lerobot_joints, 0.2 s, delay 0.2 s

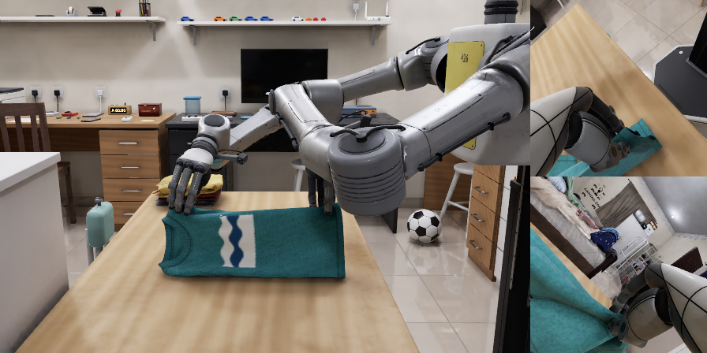R joints 68 30 -80 65 -31 25 86, 719 96 895, 28 41 -87, 3 90 44, 1, tips 18 45 132, 25 61 135, 7 63 135, -11 58 131. L joints 56 43 -52 117 -105 95 165, 418 107 896, 2 46 -89, 3 88 46, 2, tips 18 -44 132, 24 -61 134, 7 -62 135, -11 -59 132. Torso joints 694. Base. Camera 528 1154 1222, 2 -97 -24, -100 -2 0
{"right_j1.pos": 68.0, "right_j2.pos": 30.5, "right_j3.pos": -80.1, "right_j4.pos": 64.9, "right_j5.pos": -31.1, "right_j6.pos": 25.1, "right_j7.pos": 86.1, "right_grip.pos": 1, "right_thumb_x.pos": 17.8, "right_thumb_y.pos": 44.9, "right_thumb_z.pos": 132.3, "right_index_x.pos": 25.2, "right_index_y.pos": 61.2, "right_index_z.pos": 134.8, "right_middle_x.pos": 6.6, "right_middle_y.pos": 62.7, "right_middle_z.pos": 135.3, "right_ring_x.pos": -11.2, "right_ring_y.pos": 57.6, "right_ring_z.pos": 131.1, "left_j1.pos": 55.5, "left_j2.pos": 42.9, "left_j3.pos": -52.5, "left_j4.pos": 117.4, "left_j5.pos": -104.7, "left_j6.pos": 94.8, "left_j7.pos": 165.5, "left_grip.pos": 2, "left_thumb_x.pos": 17.6, "left_thumb_y.pos": -43.9, "left_thumb_z.pos": 132.3, "left_index_x.pos": 24.2, "left_index_y.pos": -61.1, "left_index_z.pos": 134.2, "left_middle_x.pos": 6.8, "left_middle_y.pos": -62.3, "left_middle_z.pos": 134.5, "left_ring_x.pos": -11.4, "left_ring_y.pos": -58.6, "left_ring_z.pos": 131.5, "t1.pos": 694.5, "forward.pos": 0.0, "left.pos": 0.0, "turn_left.pos": 0.0}

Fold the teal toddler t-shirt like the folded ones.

{"right_j1.pos": 64.9, "right_j2.pos": 32.5, "right_j3.pos": -77.9, "right_j4.pos": 66.8, "right_j5.pos": -31.4, "right_j6.pos": 24.9, "right_j7.pos": 83.0, "right_grip.pos": 0, "right_thumb_x.pos": 17.7, "right_thumb_y.pos": 52.4, "right_thumb_z.pos": 129.5, "right_index_x.pos": 23.7, "right_index_y.pos": 55.4, "right_index_z.pos": 132.6, "right_middle_x.pos": 6.4, "right_middle_y.pos": 59.3, "right_middle_z.pos": 133.6, "right_ring_x.pos": -11.2, "right_ring_y.pos": 58.0, "right_ring_z.pos": 131.1, "left_j1.pos": 57.2, "left_j2.pos": 38.5, "left_j3.pos": -55.1, "left_j4.pos": 115.2, "left_j5.pos": -106.8, "left_j6.pos": 96.4, "left_j7.pos": 167.9, "left_grip.pos": 0, "left_thumb_x.pos": 17.7, "left_thumb_y.pos": -52.1, "left_thumb_z.pos": 129.2, "left_index_x.pos": 23.4, "left_index_y.pos": -55.5, "left_index_z.pos": 132.3, "left_middle_x.pos": 6.3, "left_middle_y.pos": -59.9, "left_middle_z.pos": 133.3, "left_ring_x.pos": -11.4, "left_ring_y.pos": -58.8, "left_ring_z.pos": 131.3, "t1.pos": 694.4, "forward.pos": -0.1, "left.pos": 0.1, "turn_left.pos": 0.0}
